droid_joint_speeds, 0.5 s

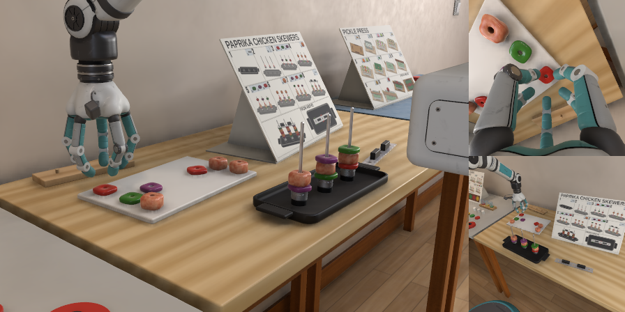R joints -10 62 63 0 55 14, 737 118 64, 0 0 -100, 100 -7 0, 46, tips 0 -31 147, 30 -10 147, 18 25 146, -19 25 147, -30 -10 146. Torso joints 780. Base. Camera 17 628 334, 61 -74 -29, -77 -63 0

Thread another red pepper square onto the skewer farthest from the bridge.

[0.00, 0.13, -0.05, 0.00, -0.08, 0.00, 0.71, 0.000, 0.000, 0.000, 0.000, 0.000, 0.000, 0.000, 0.000, 0.000, 0.000, 0.000, 0.000, 0.000, 0.000, 0.000, 0.000, 0.000, 0.000, 0.000]
